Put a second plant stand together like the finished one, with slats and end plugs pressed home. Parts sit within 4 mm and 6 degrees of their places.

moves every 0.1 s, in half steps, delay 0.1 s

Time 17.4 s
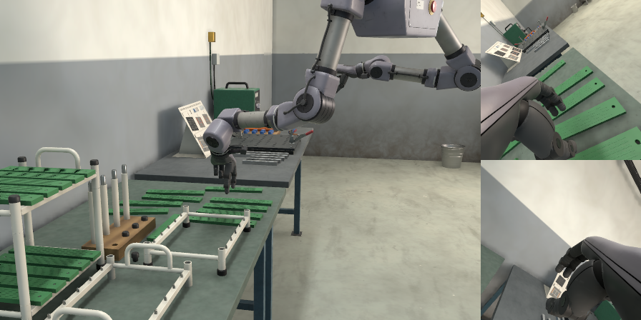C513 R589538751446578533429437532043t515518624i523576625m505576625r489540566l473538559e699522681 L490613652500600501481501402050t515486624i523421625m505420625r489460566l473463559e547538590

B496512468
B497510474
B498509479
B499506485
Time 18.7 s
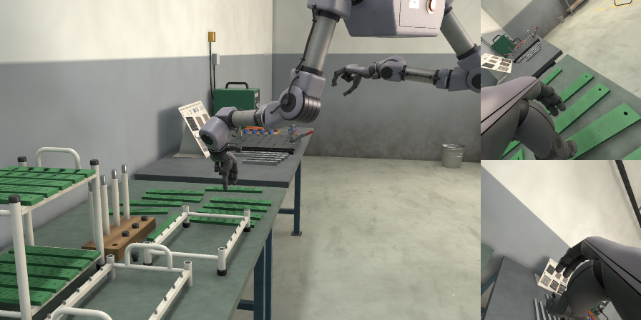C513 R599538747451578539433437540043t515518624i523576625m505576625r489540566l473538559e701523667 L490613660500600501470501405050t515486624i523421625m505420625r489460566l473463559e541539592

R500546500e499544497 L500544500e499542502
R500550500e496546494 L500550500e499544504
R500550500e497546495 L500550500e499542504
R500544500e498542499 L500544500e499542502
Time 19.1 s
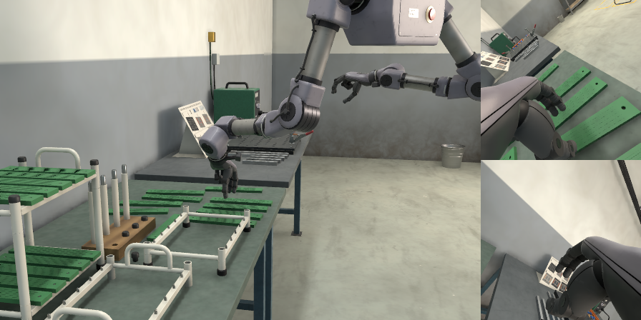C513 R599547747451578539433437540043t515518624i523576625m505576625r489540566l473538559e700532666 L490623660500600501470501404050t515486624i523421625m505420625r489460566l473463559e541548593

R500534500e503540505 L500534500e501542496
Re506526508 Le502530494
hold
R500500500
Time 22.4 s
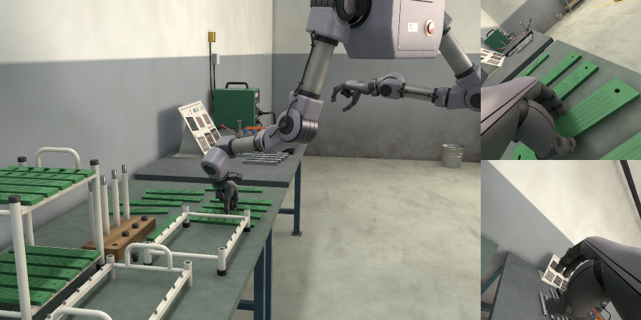C513 R599553747451578539433437540043t515518624i523576625m505576625r489540566l473538559e701538667 L491636661500600501470501405036t515482624i522431625m505431625r489460559l473462554e540554596

L501474498t502480496i499510498m500509497l500499498
L502474501t501482497i499509498r500499498
L499478502t501483497m500509497l500499499
L499486502t501481497r500498499
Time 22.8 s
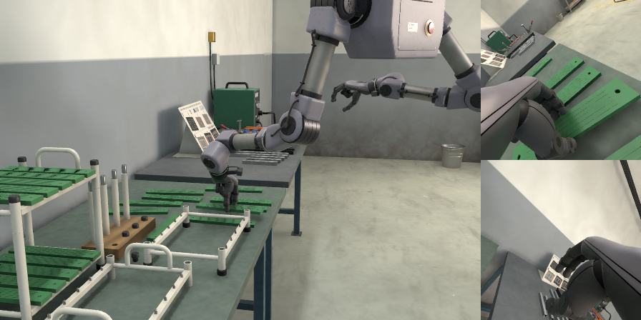C513 R599553747451578539433437540043t515518624i523576625m505576625r489540566l473538559e701538667 L491631661500600501470501404037t515483624i522431625m505431625r488458556l473461552e541554593

L500494500t502477495i499510497m500510496l500499499
Lt502474494i499512497m500512496l500499499
hold
L500498500t503472493i499513497m500513496
L500488500
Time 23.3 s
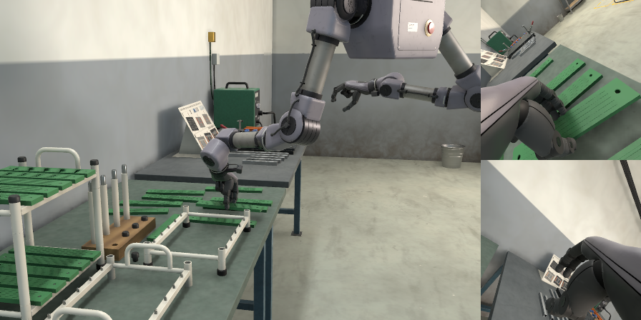C513 R599553747451578539433437540043t515518624i523576625m505576625r489540566l473538559e701538667 L491630661500600501470501404037t515482624i522431625m505431625r488457555l472460551e541554593

L500476500t503473493
L498462493t502474494
L495450484t502475495i499512497m500512496
L487454456t502476495m500511496
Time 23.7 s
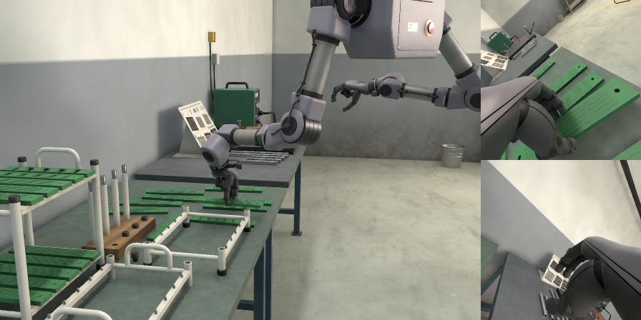C513 R599553747450578539433437540043t515518624i523576625m505576625r489540566l473538559e701538667 L491624660500600501470501404037t516482624i522431626m505431625r488457555l472460550e542554588

L482468427t502478495i499511497
L477486404500498500500t502479495i499510497m500510496
L475498397501496498500t502480496
L474504394t502478495
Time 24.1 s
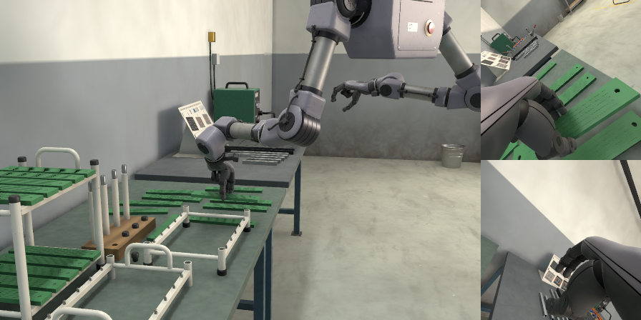C513 R599553747450578539433437540043t515518624i523576625m505576625r489540566l473538559e701538667 L487618644500600501471501404037t516483625i522431625m505431625r488457555l472460550e536547569

L474504394500498500500t502474494i499512497m500512496
L472504392500496500500t502472493i499513497
L474504394i499514496m500513495
L474504393500498500500t502472493
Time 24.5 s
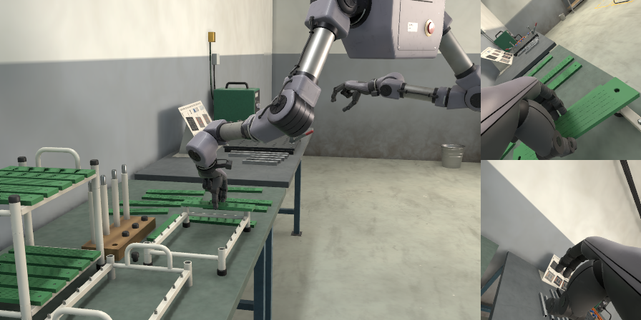C513 R599553747450578539433437540043t515518624i523576625m505576625r489540566l473538559e701538667 L481619621500600501474501403037t516482625i522431625m505431625r488457555l472460550e529535551

L474504393500498500500i499513496
L474504394500496500500t502473493
L472504392
L474504394500498500500
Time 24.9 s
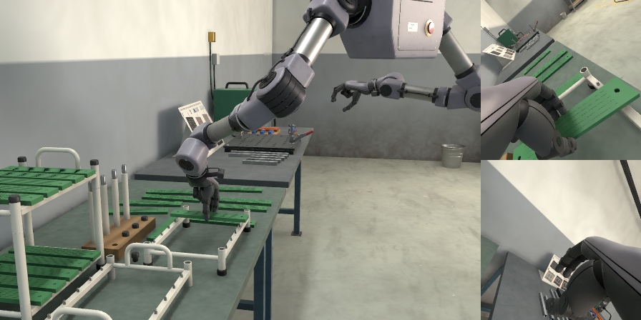C513 R599553747450578539433437540043t515518624i523576625m505576625r489540566l473538559e701538667 L476620598500600501476501403036t516482624i522431625m505431625r488457555l472460550e522522541

L474504394500496500500
L472502392
L474502394498498499500
L477504404498498499500
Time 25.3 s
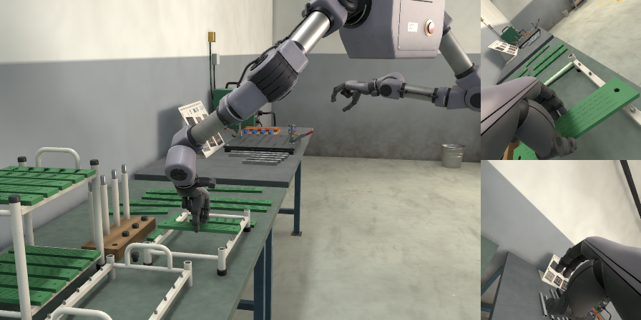C513 R599553747450578539433437540043t515518624i523576625m505576625r489540566l473538559e701538667 L470620575500600501478501403036t516482624i522431625m505431625r488457555l472460550e517515539

L481504422500498500500
L488502452500498500500
L495500484
hold
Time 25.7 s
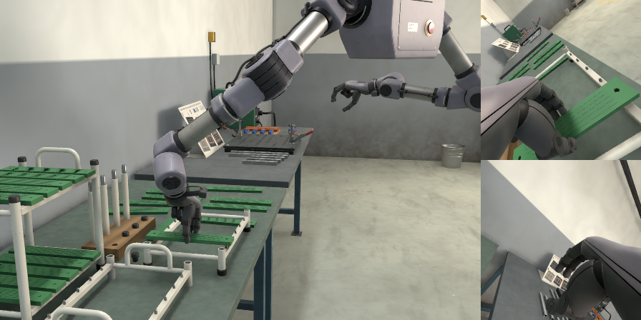C513 R599553747450578539433437540043t515518624i523576625m505576625r489540566l473538559e701538667 L467621562500600502479501402036t516482624i522431625m505431625r488457555l472460550e515516541

hold
L501502498498500499500
L501504496498502499500
hold
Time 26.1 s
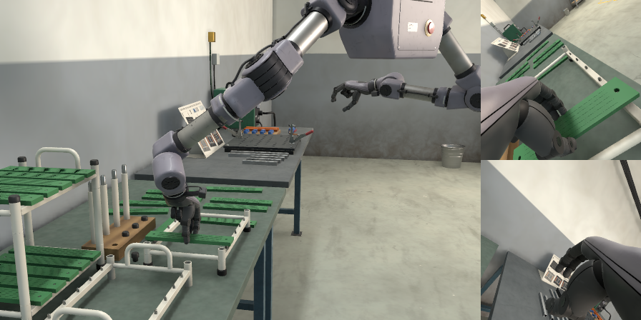C513 R599553747451578539433437540043t515518624i523576625m505576625r489540566l473538559e701538667 L467621561500600501479501402036t516482624i522431625m505431625r488457555l472460550e515517542

L500502500
L498508499
L500514500
L500512500
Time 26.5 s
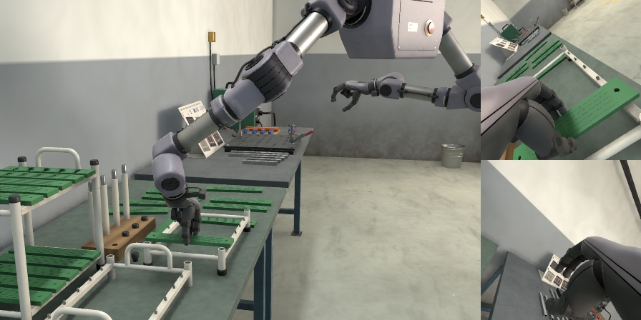C513 R599553747451578539433437540043t515518624i523576625m505576625r489540566l473538559e701538667 L467622561500600500478500402036t516482624i522431625m505431625r488457555l472460550e515519544

hold
hold
hold
Lt501486498i500506499m500506498
Lt500499500i500501500m500501500
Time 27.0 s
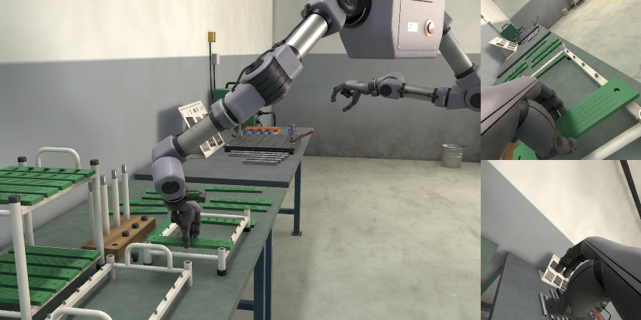C513 R599553747451578539433437540043t515518624i523576625m505576625r489540566l473538559e701538667 L467624561500600500478500402036t516482624i522431625m505431625r488457555l472460550e515520544

Lt500501500i500499500m500499500
hold
Lt500500499i500499500m500499500
Li500499500m500499500
Lt500503500i500497500m500497500
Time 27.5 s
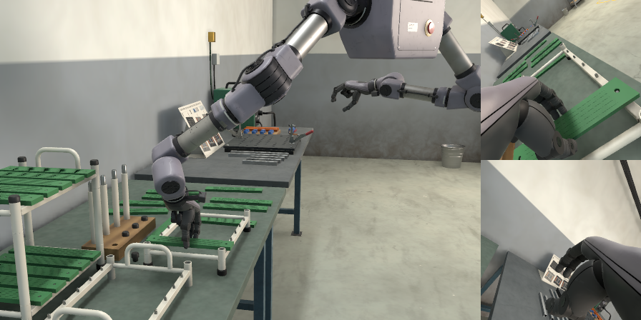C513 R599553747451578539433437540043t515518624i523576625m505576625r489540566l473538559e701538667 L467623561500600500478500402041t516485624i523429625m505429625r488457555l472460550e515519544

hold
L500492500t500501501i500498500r500501501l500500501
L500480500t500498500i500498500m500498500r500502505l500501504
L501476498t499494500i500501500m500501500r500503510l501503509
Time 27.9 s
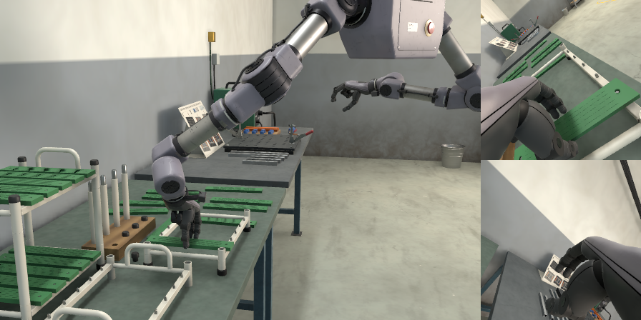C513 R599553747451578539433437540043t515518624i523576625m505576625r489540566l473538559e701538667 L467622561500600500478500402046t516487625i523426625m505426625r488457556l472460551e515517542

L501484498t499493500
L500492500500500500500t499494500i500504500m500504500
L501494498t500495500r500500502
L499492497t500495500i500505500m500505500
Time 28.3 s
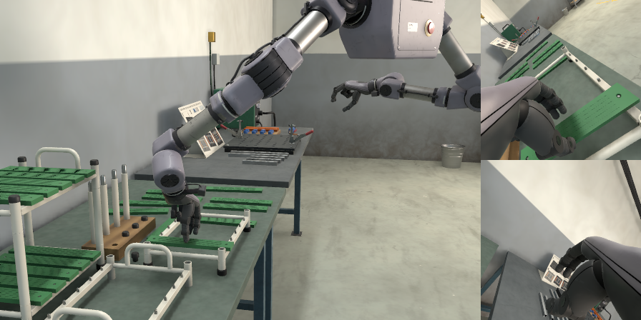C513 R599553747451578539433437540043t515518624i523576625m505576625r489540566l473538559e701538667 L467619561500600500478500402036t515480625i523428625m505429625r489460566l473463559e515514540

L499492497t500495500
Lt500495500i500505500m500505500
L501500498498500499500t500495500i500504500m500504500
L501504498t500495500i500505500m500505500
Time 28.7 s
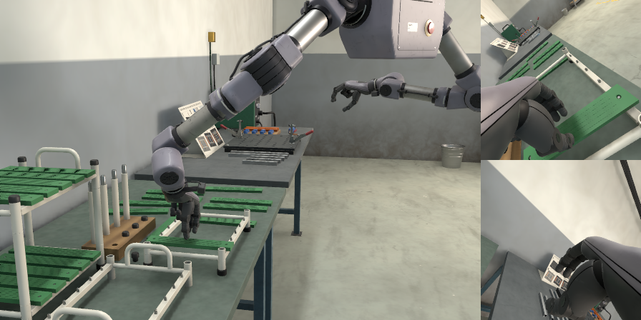C513 R599553747451578539433437540043t515518624i523576625m505576625r489540566l473538559e701538667 L467618560500600500478500402025t515474625i522434625m505434625r489460566l473463560e515513539

L500506500t500495500m500504500
L500506500t500495500i500505500m500505500
L500506500i500502500m500501500
L500506500t501489497i500506499m500505498r500500499l500499499
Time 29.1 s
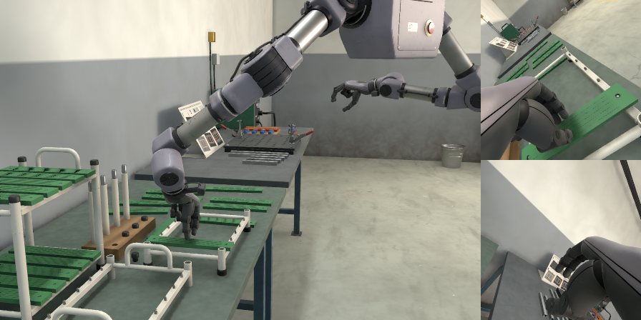C513 R599553747451578539433437540043t515518624i523576625m505576625r489540566l473538559e701538667 L467619560500600499478499402014t515468625i522439625m505440626r489460566l473463560e515514540

L500506500t500499500i500502500m500502500r500500499l500499500
L500510500t500498500i500504500m500504500r500499500
L500514500t499499501i500504500m500504501r500500501
L500520500t500497500i500505500m500505500
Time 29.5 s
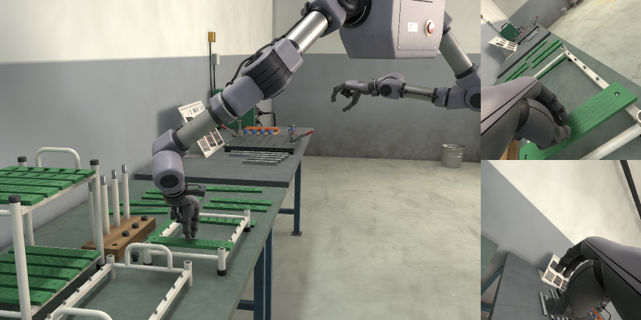C513 R599553747451578539433437540043t515518624i523576625m505576625r489540566l473538559e701538667 L467621560500600499478499402006t515464624i521443625m505443625r489460566l473462559e515517542

L501522498t500496500i500505500m500505500
L503524499t499495500m500504500
hold
L504516499t500490497i499508498m500505498r500500499
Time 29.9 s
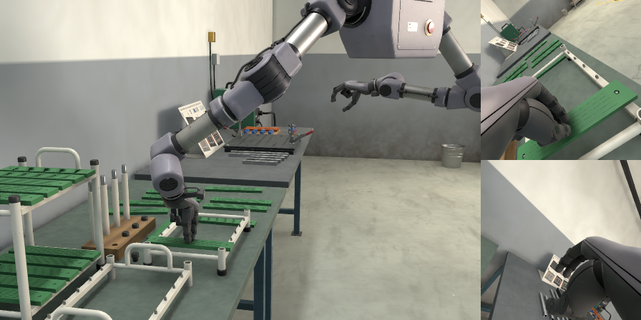C513 R599553747450578539433437540043t515518624i523576625m505576625r489540566l473538559e701538667 L466622560501600500478500402000t516461625i521446626m505449625r489460566l473462559e515518544

L504504499t502475488i499517493m500512493r500500497l500500498
L503490499t505465480i498522490m500516490
L501476498t506463477i498523488m500517489r500500497l500500497
L498474499t506465479r500500497
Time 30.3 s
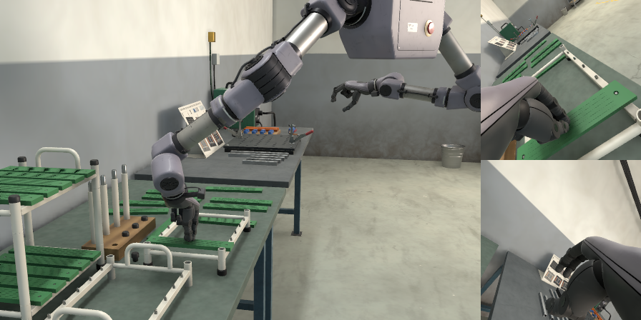C513 R599553747451578539433437540043t515518624i523576625m505576625r489540566l473538559e701538667 L467620560500600499478499402000t515455623i521448626m505453623r489460564l473462558e515515540

Lm500515490r500500497l500500498
Lt505472485i499518492m500512493r500500497l500500498
Lt504475487i499516492m500510494r500500497l500500498
Lt504476488i499516493r500499498l500499498
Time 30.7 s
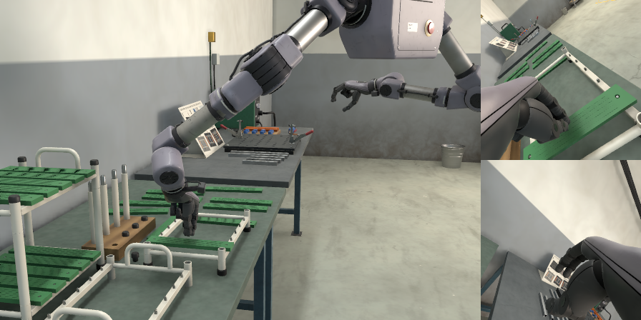C513 R599553747451578539433437540043t515518624i523576625m505576625r489540566l473538559e701538667 L467618560500600499478499402000t515455623i521448626m505453623r489460560l473462555e515513539

Lt503479490i499515494m500508495r500499498l500499498
Lt502483492i499512495m500506497r500499497l500499498
Lt501489495i499508497m500503499l500499498
Lt501493496i499506497m500501499r500499498l500499498
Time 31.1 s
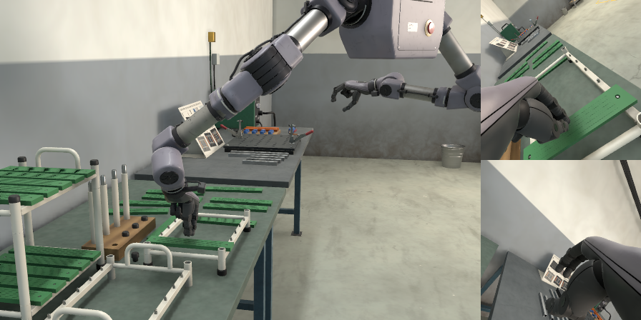C513 R599553747451578539433437540043t515518624i523576625m505576625r489540566l473538559e701538667 L467618560500600499478499402000t515455623i521448626m505453624r488459556l472461552e515513539

Lt500501499i500502499m500497501r500499498l500499498
L499494504t499502499i500500499m500497501r500499499
L501476511t499510501i501492502m500488503r500501503l500501502
L505466529t499523502i502480502m500476503r500501507l500501505
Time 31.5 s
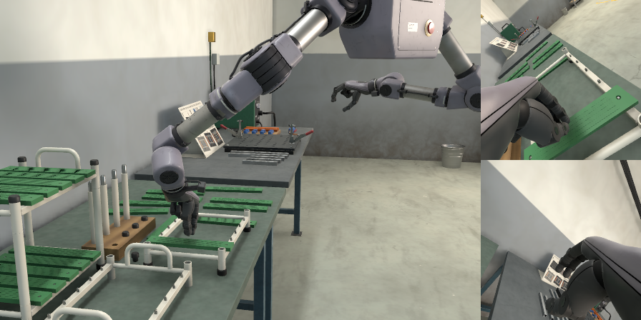C513 R599553747451578539433437540043t515518624i523576625m505576625r489540566l473538559e701538667 L467616561500600499478499402000t514460623i521446626m505448626r488458555l472460551e514510538

L515480562t500528501i502478501m500475501r500503508l501502508
L524502594i502480499m500480499r500501508l500500505
L528514608502502501500i501489498l500501504
L523514604502502501500t500503500m500496499
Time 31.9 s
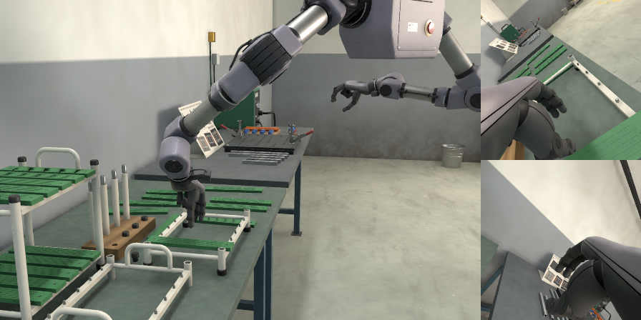C513 R599553747451578539433437540043t515518624i523576625m505576625r489540566l473538559e701538667 L471615578500600499478499403051t514486624i523421626m505421626r489460565l473461558e515509536

L522512606i500499499
L523512609t500499501
L524512607502502501500
L523512604t501499500i500501500m500501500
